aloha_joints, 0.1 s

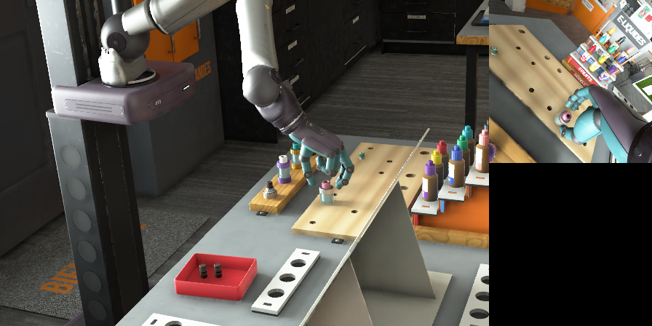R joints -13 65 -56 88 -78 -60 82, 627 -135 61, -2 2 -100, 95 31 -1, 38, tips 15 20 124, 24 73 125, 6 74 125, -10 41 60, -22 41 55. Torso joints 681. Base. Camera 1266 -1505 733, -48 79 -38, 87 49 -8
[-0.230, 1.139, -0.977, 1.537, -1.359, -1.052, 1.425, 0.40, 0.015, 0.020, 0.124, 0.024, 0.073, 0.125, 0.006, 0.074, 0.125, -0.010, 0.041, 0.060, -0.022, 0.041, 0.055, 0.681, 0.000, 0.000, 0.000]

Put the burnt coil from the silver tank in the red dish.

[-0.277, 1.050, -1.025, 1.668, -1.380, -1.039, 1.436, 0.41, 0.015, 0.020, 0.124, 0.024, 0.073, 0.125, 0.006, 0.074, 0.125, -0.010, 0.042, 0.064, -0.021, 0.039, 0.058, 0.681, 0.000, 0.000, 0.000]
